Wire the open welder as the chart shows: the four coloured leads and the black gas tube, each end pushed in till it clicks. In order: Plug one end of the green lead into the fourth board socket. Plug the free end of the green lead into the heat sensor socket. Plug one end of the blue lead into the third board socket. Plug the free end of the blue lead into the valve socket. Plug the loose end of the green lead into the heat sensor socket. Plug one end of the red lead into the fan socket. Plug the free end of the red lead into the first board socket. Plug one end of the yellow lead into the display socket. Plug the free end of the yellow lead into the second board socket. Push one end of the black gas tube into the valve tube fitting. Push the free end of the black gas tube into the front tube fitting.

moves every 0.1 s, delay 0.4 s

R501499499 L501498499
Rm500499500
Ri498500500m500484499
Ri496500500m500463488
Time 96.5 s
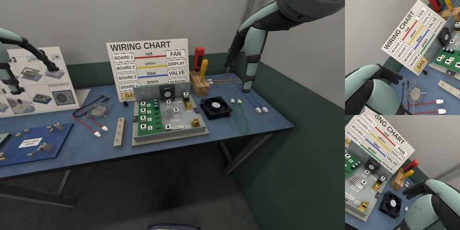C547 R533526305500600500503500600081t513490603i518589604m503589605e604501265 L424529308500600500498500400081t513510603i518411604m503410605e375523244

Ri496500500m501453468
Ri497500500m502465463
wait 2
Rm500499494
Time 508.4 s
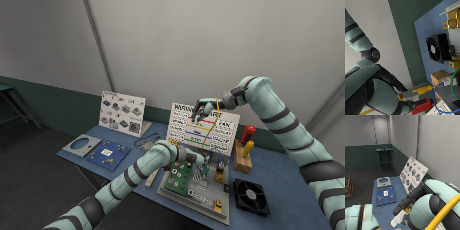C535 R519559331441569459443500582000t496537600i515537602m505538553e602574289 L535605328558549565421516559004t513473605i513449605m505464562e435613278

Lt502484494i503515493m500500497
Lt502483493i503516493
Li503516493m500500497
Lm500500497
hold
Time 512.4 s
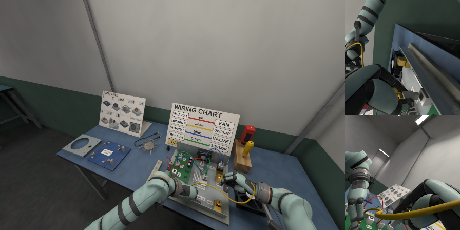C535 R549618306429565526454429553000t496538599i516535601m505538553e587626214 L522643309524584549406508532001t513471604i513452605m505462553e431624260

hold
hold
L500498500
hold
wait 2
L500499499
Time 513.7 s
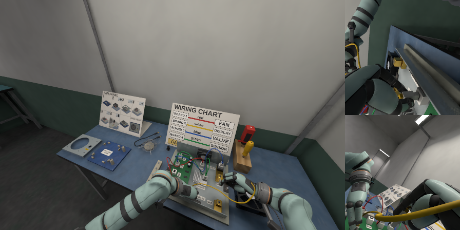C535 R549618305429565526454429553000t496538599i516535601m505538553e587626214 L522644309523584549406506533001t513471604i514452605m505462553e431623261

L499501500
hold
hold
L499503499t504480493i503519492
L499505499t505474488i505525487e502502495
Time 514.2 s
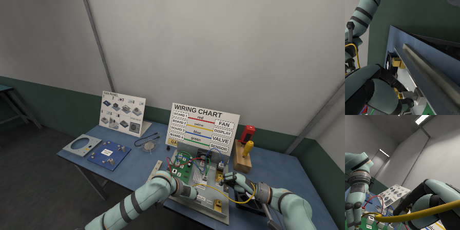C535 R549618306429565526454429553000t496538599i516535601m505538553e587626215 L522645309523584549406506533001t512470604i514452605m505462553e431623261

L499506499t505473487i504526486
L499508500i504527485
L499509500
L499508500
Lt507474488
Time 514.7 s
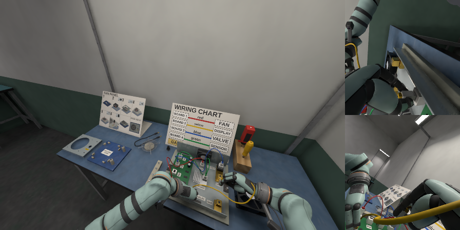C535 R549618306429565526454429553000t496538599i516535601m505538553e587626215 L522646310523584549406506533000t512469604i514451605m505462553e431624260

Lt505474487
L500503501
L500499501
hold
L500500500
hold
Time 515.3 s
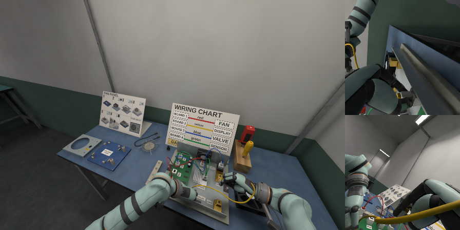C535 R549618306429565526454429553000t496538599i516535601m505538553e587626215 L522647310523584549406506533000t510469603i513451605m505462553e431624260

hold
Lt502486495i502515494
Lt500499500i500501500
Lt500501500i500499500
Lt500501500i500498500
Lt500501500i500498500
Lt500502500i500498500
Lt501510500i500492500m500501503
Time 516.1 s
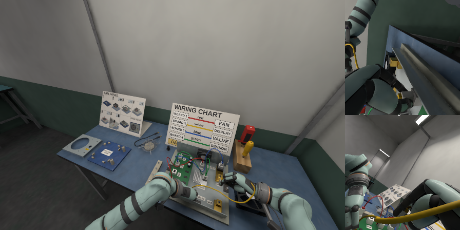C535 R549618306429565526454429553000t496538599i516535601m505538553e587626215 L522647309523584549406506533002t511471604i513450605m505462553e431624260

Lm500502504
Lm500501506
Lt501503500m500500505
Lm500499505
Lm500499505
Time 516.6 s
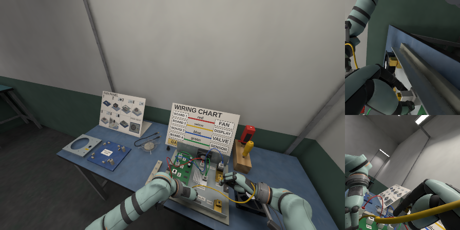C535 R549618306429565526454429553000t496538599i516535601m505538553e587626214 L522647309523584549406506533013t512478604i513443605m505464555e431624260

L499497499502500500500
L499495498504501500500m499499503
L499493497505501501500m499499502
L498494497506500501500
L499495498505500500500m500501500
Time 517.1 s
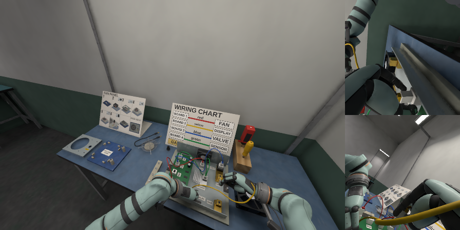C535 R549618306429565526454429553000t496538599i516535601m505538553e587626214 L522647309522584550406505533017t512482604i513440605m506463562e431624259

L499497498m500501499
hold
Lm500500499
Lt500496500i499505500
hold
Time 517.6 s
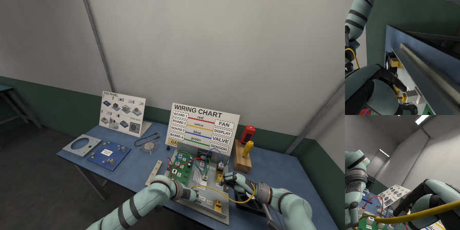C535 R549618306429565526454429553000t496538599i516535601m505538553e587626214 L522645309522580556406502534017t512482604i513440605m505463564e430624258

Lt500496500i500505500
Lt500496500i500506500
Li500506500
Lt500497500i501506500
Lt500497500i500501499
Lt500496500
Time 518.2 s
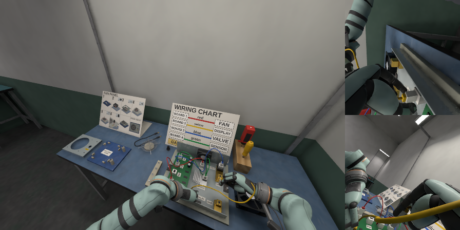C535 R549618306429565526454429553000t496538599i516535601m505538553e587626214 L521645309522580556406502534011t513478604i513445606m505464563e430624258

Lt500496500
Lt500496500
Lt500496500i500499500
Lt500496500
Lt500498499i500504499m500500499
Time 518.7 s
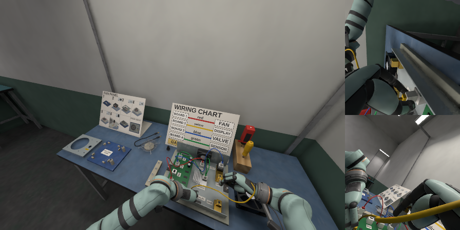C535 R549618306429565526454429553000t496538599i516535601m505538553e587626215 L521645309522580556406502534004t513473604i513448605m505463563e430624258

Lt501492497i502511497m500500497
Lt502486494i503516494
Lt502484494i503516494m500500497
Lm500500497
L499500499t503477489i504522489
L499502499t503474487i504525487m500500497
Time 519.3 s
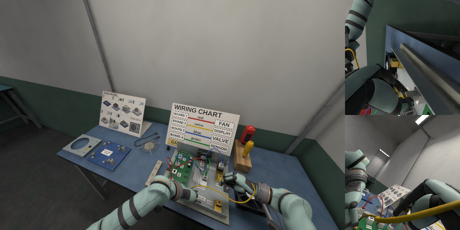C535 R549618306429565526454429553000t496538599i516535601m505538553e587626214 L521645309522580556406502534000t513469604i514450605m505463560e430624258

L499503499
L499505500i505525487m500500497
L499506500
L499508500m500500498
L499508501
L500507501m500499498
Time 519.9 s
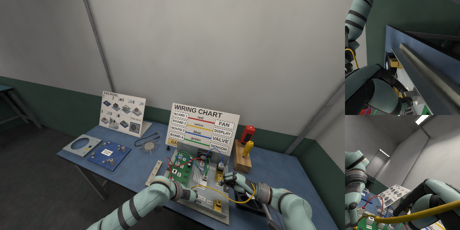C535 R549618306429565526454429553000t496538599i516535601m505538553e587626215 L522645309523579556406502535000t511468603i513450605m505463556e430624258

L500505501
L500500501
L500498502
hold
hold
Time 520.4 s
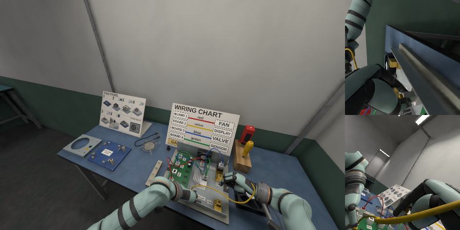C535 R549618306429565526454429553000t496538599i516535601m505538553e587626215 L522646309523579557406503534000t509467603i513450605m505462553e430625258

L499500500
hold
hold
hold
hold
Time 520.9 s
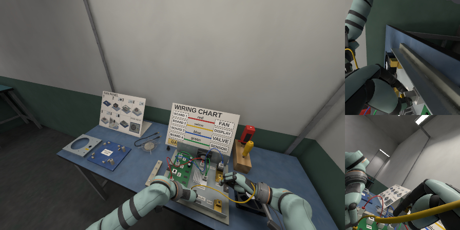C535 R549618306429565526454429553000t496538599i516535601m505538553e587626215 L522645309523580556406502535000t511468603i514450605m505462553e430624258

L499499500
Lt504475487
hold
hold
L500498500
L500497500
L500496500
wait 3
Lt502475488
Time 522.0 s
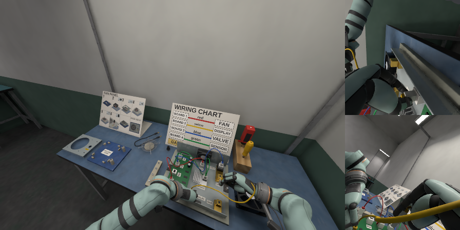C535 R549618306429565526454429553000t496538599i516535601m505538553e587626215 L521645309522580556406502534000t512468603i514450605m505462553e430624258

R499498499500499499500 L499498499
R499497500499498496500 L499500499
R499496500499497492500 L499501499t501480491i503520491
R499494501498495488500e518494514 L499500499t501493498i501507498e502501498
R500492501497494486500 L499499499t501501500i500499500e502501498
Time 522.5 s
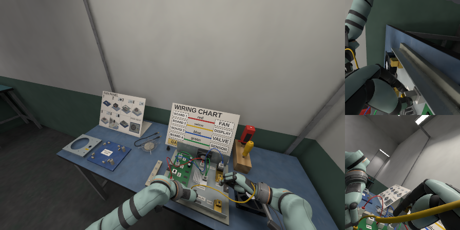C535 R549618306429566526453429553000t496538599i516535601m505538553e587626215 L521645309522580556406502534000t512468603i514450605m505462553e430624258

R499492501498493485500 L498497498t501502500i499499500e500501499
R498493501498493485500 L497494496t501500500i500501500
R498492501497493485500 L493487490t501500500i500501500
R498492500497493485500 L489479484t500503500i500499499
R498493500498493485500 L488474482501501501500t500512500i499491499m500502503
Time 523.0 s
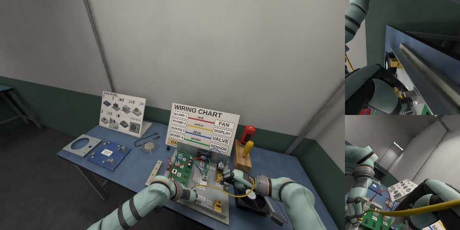C535 R549616306444581517434444550000t496538599i516534601m505538553e598621223 L521645309522580556406502534002t511470604i514447605m505462553e430624257

R497492500498493485500 L490471483501502501500t500506501i499496500m500501503
R498492501497494485500 L493465488503505503500t501508501i499493501m500501506e498494513
R499493501497494485500 L495459494506507505500t501510501i500490501m500500505e502489526
R498493501497493485500 L498454497507510506500t501515500i500486500m500500505e504482538
R497493500497493485500 L500453499508512507500i500490500m500500504e507476546
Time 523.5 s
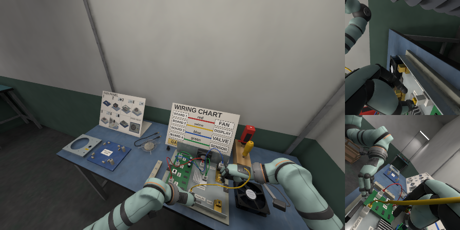C535 R549613307468595507415468542000t496539599i516534600m505538553e612611237 L517634301522579557407501536012t512477604i513442605m505463555e426624257

R497493500498493485500 L500457500510512508500i500496500e508471546
R498493500498493485500 L501462500510512508500e508469543
R498493500497493486500 L501467500510513508500e508469537
R497494500497494486500 L500474500510513508500e506471530
R497493500497494485500 L500481500510513508500e505474523
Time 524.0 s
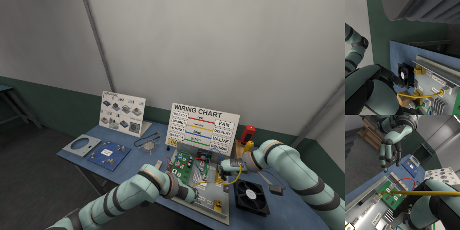C535 R549611307497600499405497531000t496539599i516533600m505538553e618597254 L516610300524573564416483551033t513491605i513429606m505464562e428613276

R497493500497493485500 L500487500510513508500e504479517
R497494500498493485500 L499494500510513508500e503486511
R498494500498494486500 L499500500510512508500e502492506
R499494499498495488500 L499503500508510507500
R499495499498496490500 L499503500506508505500
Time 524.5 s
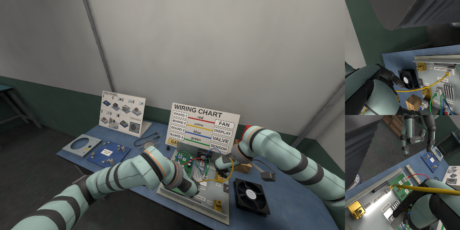C535 R550608307526596496405526518000t496540599i516532600m505538553e617583270 L517598301530564571435460564034t513493604i513429606m505464562e431598291

R498496499 L500502499503504503500
R498497499500499499500 L500500498501501501500
hold
hold
hold
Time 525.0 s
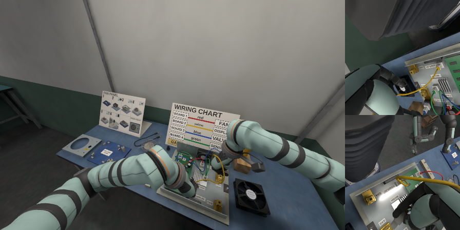C535 R550606307545589496411545509000t496540599i516532599m505538553e614574279 L517599301535558573452444568034t513493604i513429606m505464562e432596294

hold
hold
hold
hold
hold
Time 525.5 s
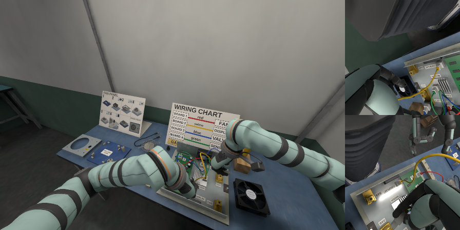C535 R550606308545589496411545509000t496540599i516532599m505538553e614574279 L517599301535558573452444568034t513493604i513429606m505464562e432596294

hold
hold
hold
hold
hold
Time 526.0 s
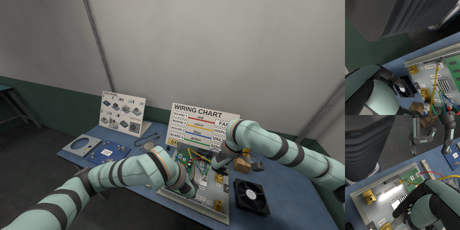C535 R550606307545589496411545509000t496540599i516532599m505538553e614574279 L517599301535558573452444568034t513493604i513429606m505464562e432596294

hold
hold
R504494497
R509488496
R512483494
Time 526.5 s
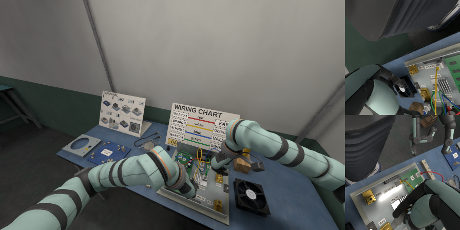C535 R550606307545589496411545509000t496540599i516532599m505538553e614574279 L517599301535558573452444568034t513493604i513429606m505464562e432596294

R515480493e512486491
R517479493e511486490
R517479493
R517480494
R517480494
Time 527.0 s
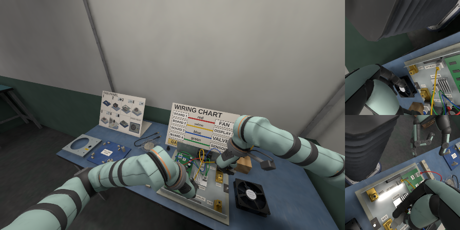C535 R555599306545589496411545509000t496540599i516531599m505538553e618569276 L517599301535558573452444568034t513493604i513429606m505464562e432596294

R516479493
R515480493i502492495
R513483495
R510487496
R505492497
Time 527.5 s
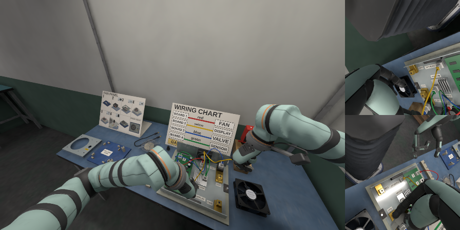C535 R565589302545589496411545509000t496541598i517530598m505538553e625559268 L517599301535558573452444568034t513493604i513429606m505464562e432596294

hold
hold
hold
Rt510507497i500500501
Ri500501501
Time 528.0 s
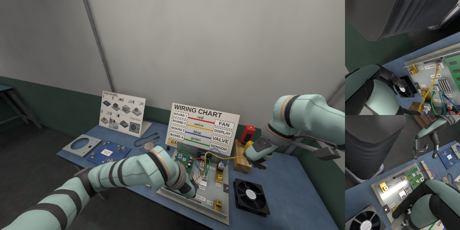C535 R570584301545589496411545509000t497542598i517529598m505538553e628554264 L517599301535558573452444568034t513493604i513429606m505464562e431596294

Rm500499500
hold
Rt503483508i496519511m500498509
hold
Ri497516508m500498508
